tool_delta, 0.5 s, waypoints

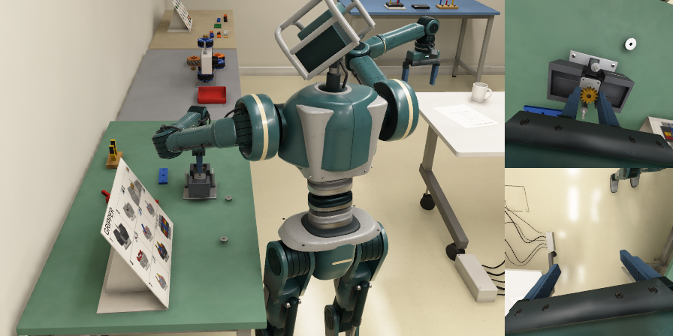R 619 650 1928, 0 100 0, -94 0 -33, 110. L -183 941 1797, 0 100 0, 6 0 -100, 30. Base. Camera 1046, 1 46 89, 100 -1 0

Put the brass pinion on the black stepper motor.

R500500501 L498500509500500500484 B500500500
